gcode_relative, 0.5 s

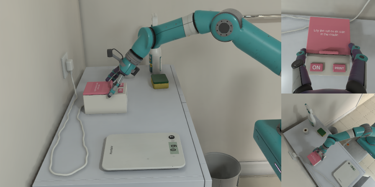R 661 -229 885, 64 0 -77, 8 -99 7, 104, tips 0 -61 123, 10 55 124, -10 61 123. Camera 549 817 1320, 0 -91 -41, -100 1 -3

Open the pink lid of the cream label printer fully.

G91 G1 X-14.7 Y4.5 Z0.2 A0.0 B0.0 C0.0 S89.2
